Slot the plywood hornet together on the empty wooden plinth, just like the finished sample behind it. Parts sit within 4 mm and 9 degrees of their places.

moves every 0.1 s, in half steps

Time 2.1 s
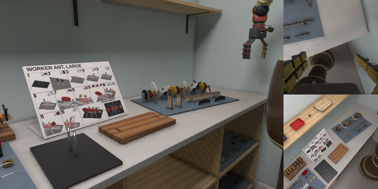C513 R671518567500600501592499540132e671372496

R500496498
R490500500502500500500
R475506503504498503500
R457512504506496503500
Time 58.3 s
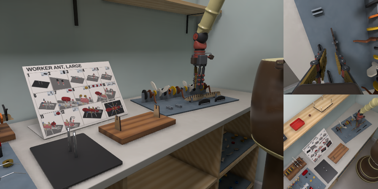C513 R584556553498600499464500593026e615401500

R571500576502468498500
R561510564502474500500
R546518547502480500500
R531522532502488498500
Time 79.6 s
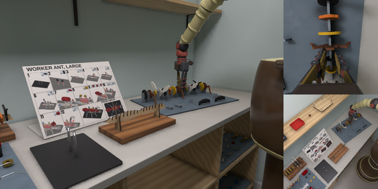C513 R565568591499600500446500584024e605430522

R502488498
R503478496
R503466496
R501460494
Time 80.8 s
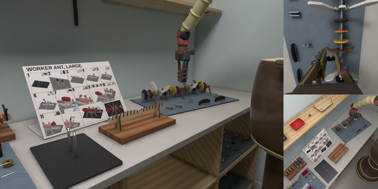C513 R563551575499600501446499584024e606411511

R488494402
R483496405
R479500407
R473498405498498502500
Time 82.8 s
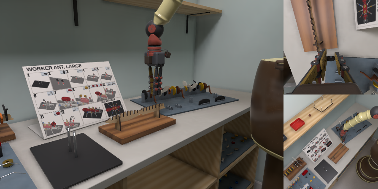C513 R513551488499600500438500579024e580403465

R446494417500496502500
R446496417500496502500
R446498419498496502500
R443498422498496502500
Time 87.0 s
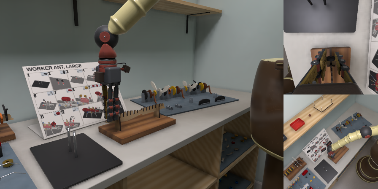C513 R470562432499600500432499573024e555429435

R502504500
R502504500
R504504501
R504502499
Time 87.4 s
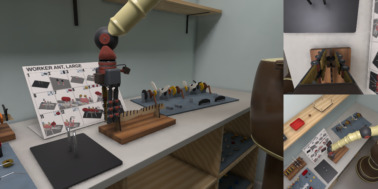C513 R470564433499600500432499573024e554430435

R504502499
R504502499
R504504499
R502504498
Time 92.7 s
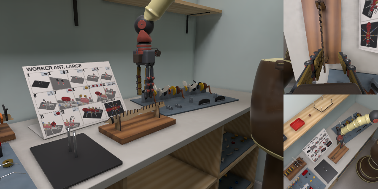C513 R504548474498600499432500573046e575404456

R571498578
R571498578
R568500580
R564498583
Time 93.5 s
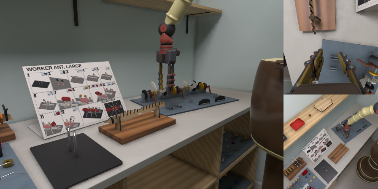C513 R531549508498600499432500573046e589399474

R564500583
R562502583
R562502583
R564500581
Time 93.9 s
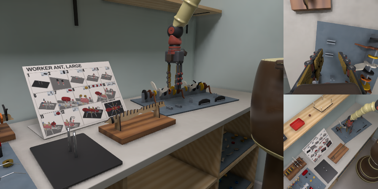C513 R544550526499600499432500573046e595399483

R564500581
R560500582502502500500
R552500583502504500500
R549498585502504498500
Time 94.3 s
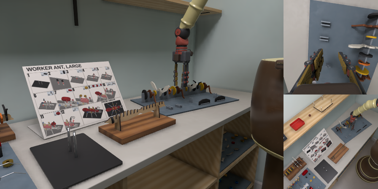C513 R555551543498600499433499574046e601400493

R547498586502504498500
R543500587502506500500
R537502586502508500500
R533500585500508500500
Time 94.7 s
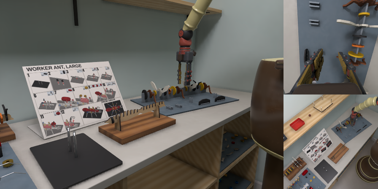C513 R563552561498600499436499577046e606404502

R529500585500508498500
R529500585502510498500
R529500585502510500500
R529500583502510500500
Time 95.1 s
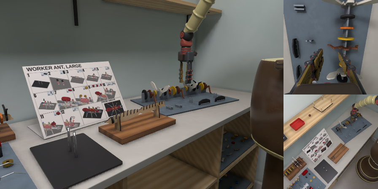C513 R569552579498600499442500581046e608411512

R530500579502510500500
R523502563
R516506546502504500500
R509508530
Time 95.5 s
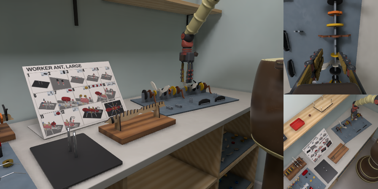C513 R573554592498600499445500584046e611417519

R506512521502502500500
R503512517
R504512513
R504510509
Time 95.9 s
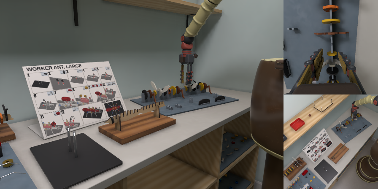C513 R573557595498600500446499584046e611421522

R505508507
R504506503
Re497528504
R502500498
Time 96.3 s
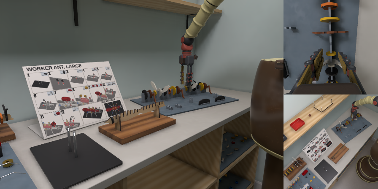C513 R573559596498600500446499584046e611423523

hold
hold
hold
R502498498500502500500
R502502498
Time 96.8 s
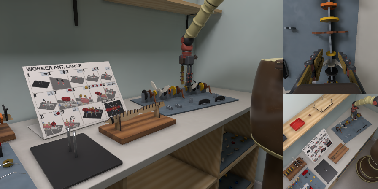C513 R573559596499600500446499584046e611424522

R502506498
R502508498
R500508498
R501508496
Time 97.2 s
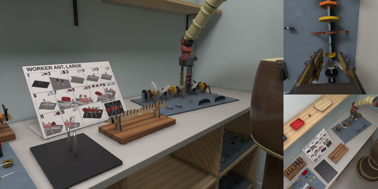C513 R573561596499600500446499584046e610425523

R501508496
R502508498
R502508498
R502508498
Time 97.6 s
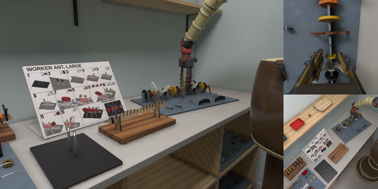C513 R573564596499600500446499584046e610427523

R502510498
R502510498
R502508498
R500508498
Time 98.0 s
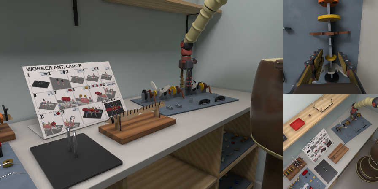C513 R573567596499600500446499584046e610429524

R501508496500502500500
R500506498
R502502498
R504500499
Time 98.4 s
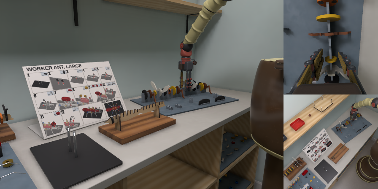C513 R572568596499600500447500585046e609430524

R504500499
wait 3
R502496498500500500484
hold
hold
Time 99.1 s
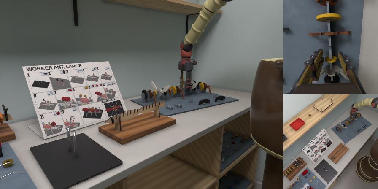C513 R573569596499600500447500585046e609431525

hold
hold
hold
hold
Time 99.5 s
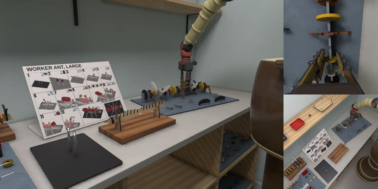C513 R573569596499600500447500585034e609431525

hold
R502496498500500500496
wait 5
R504486499
R504474499
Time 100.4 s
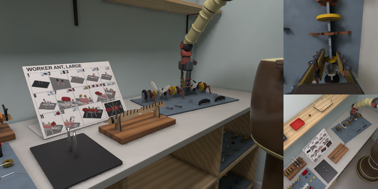C513 R573568596499600500447500585034e609430525

R504462499
R502456498
R503450496
R501448492
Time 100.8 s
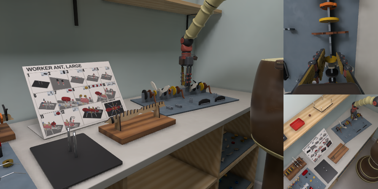C513 R573559596499600500447499585034e610424523

R497450483
R491454470
R487468441
R482482413
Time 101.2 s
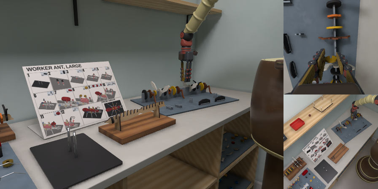C513 R570552587499600500447499585034e610416517

R478492400
R476492400
R476494400
R476494400
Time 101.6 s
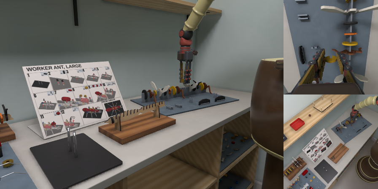C513 R565551566499600500447499585034e607407506

R474496400
R468498400498498502500
R460500401
R456500400498498500500
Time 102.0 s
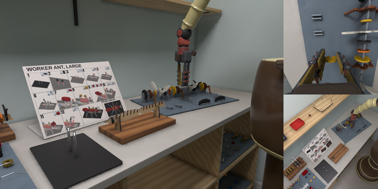C513 R557551546499600500446499584034e603402496

R451498405500498500500
R448496409500496500500
R445494414498496502500
R442492418498496502500
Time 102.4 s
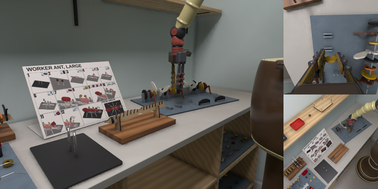C513 R545551527499600500444499583034e597400486

R442492418498496502500
R445492414498496502500
R441492416498496502500
R436490419500496502500
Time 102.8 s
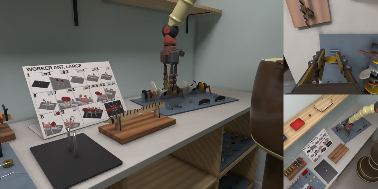C513 R533550510499600500442499582034e591399477

R435492421500496500500
R437494423498496502500
R435496423498496502500
R434498420498496502500
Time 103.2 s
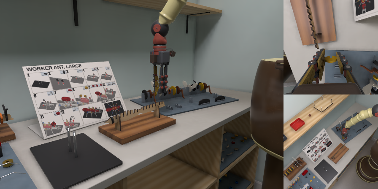C513 R519550494499600500440500580034e584401468

R437498415500496502500
R443498414500496502500
R445496414500496502500
R442496416498496502500
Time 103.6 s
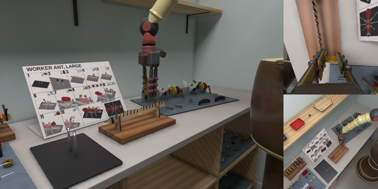C513 R506550476499600500438499578034e577403459

R441498416498496500500
R438498417498496500500
R436500417500496502500
R438500417500496502500
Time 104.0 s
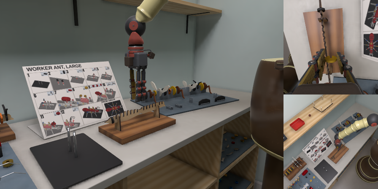C513 R492551459500600500435500576034e569408450

R438496417500496502500
R438492419500496502500
R443490426498496502500
R453494438498496502500
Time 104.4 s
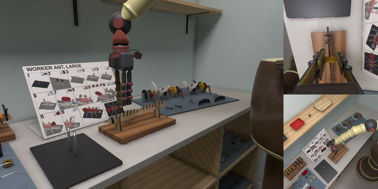C513 R480550443500600500433500574034e563414441

R467500459
R480504474
R487510483
R490514486
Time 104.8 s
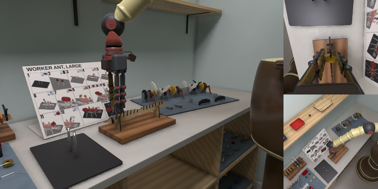C513 R475552438499600499433500574034e560419438

R490516488
R494516489
R498512491
R501508494
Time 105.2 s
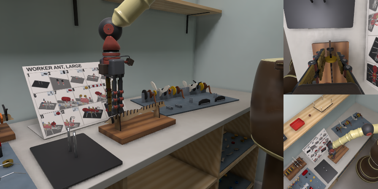C513 R473556436499600499433500574034e558422437

R503506496
R502504498
R502500498
hold
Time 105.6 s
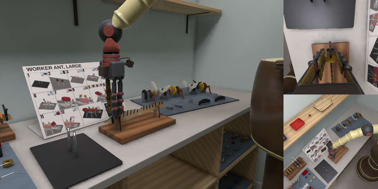C513 R473557436499600499433500574034e557424437

hold
R504496499502498500500
hold
R504498499
R504498499500498500500
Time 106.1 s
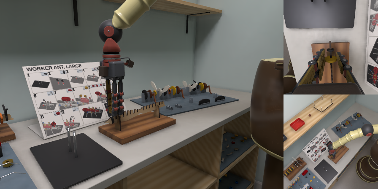C513 R473557435499600500432499573034e557424436

R504500499
R504500499
R504500499
R504502499
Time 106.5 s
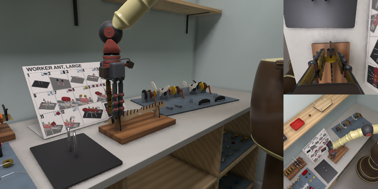C513 R473558435499600500432500573034e557424436

R504502499
R502504498
R502502498
R502504500
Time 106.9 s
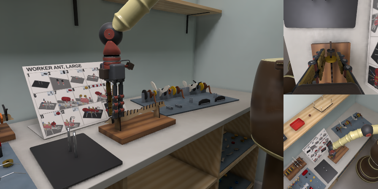C513 R473560435499600500432500573034e557425436

R502504500
R502504500
R502504498500498502500
R502504498
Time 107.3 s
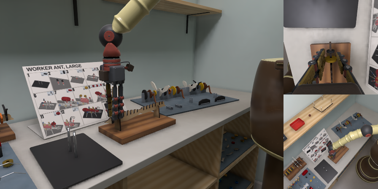C513 R473561436499600500431499573034e556426436

R502504498
R502502500
R502504500
R504504499
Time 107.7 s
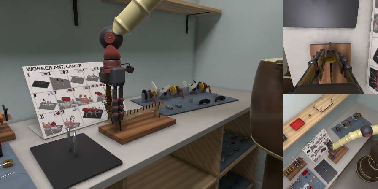C513 R473563436499600500431499572034e556427437

R505504497
R505504497
R502504498
R502504500
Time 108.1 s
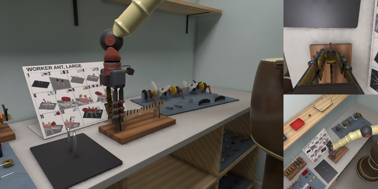C513 R473565435499600500431499572034e556428436

R504502501
Re498528500
R504498499
hold
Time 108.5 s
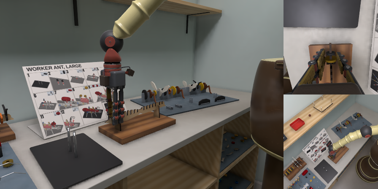C513 R473566436499600500431499572034e556429437

hold
R502496498500500500515
R502496500500500500512
hold
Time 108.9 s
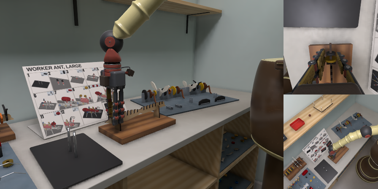C513 R473566436499600500431499572034e556430437

hold
hold
hold
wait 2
R504482499
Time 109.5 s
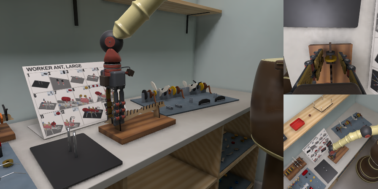C513 R473566436499600500431499572046e556430437

R504468499
R504450499
R506444501
R505436507
